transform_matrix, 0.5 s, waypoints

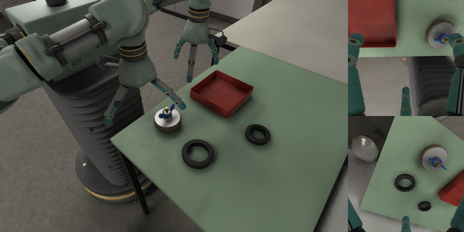R 452 -22 198, 0 0 -100, 0 100 0, 142, tips 0 -109 127, 95 55 129, -95 55 129. L 428 221 194, -2 -4 -100, 51 -86 3, 142, tips 0 82 147, 71 -41 147, -71 -41 147. Camera 804 -247 582, -49 47 -73, 72 69 -3
right matrix: -1.000 0.003 -0.003 0.452 0.003 1.000 -0.001 -0.022 0.003 -0.001 -1.000 0.198; gripper: 0.142; thumb: 0.000 -0.109 0.127; index: 0.095 0.055 0.129; middle: -0.095 0.055 0.129
left matrix: 0.858 0.513 -0.021 0.428 0.512 -0.858 -0.042 0.221 -0.039 0.026 -0.999 0.194; gripper: 0.142; thumb: 0.000 0.082 0.147; index: 0.071 -0.041 0.147; middle: -0.071 -0.041 0.147

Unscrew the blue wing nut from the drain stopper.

right matrix: -1.000 0.003 -0.003 0.452 0.003 1.000 -0.002 -0.022 0.003 -0.002 -1.000 0.197; thumb: 0.000 -0.109 0.128; index: 0.096 0.055 0.129; middle: -0.096 0.055 0.129
left matrix: 0.840 0.542 -0.001 0.432 0.542 -0.840 -0.001 0.220 -0.001 0.001 -1.000 0.198
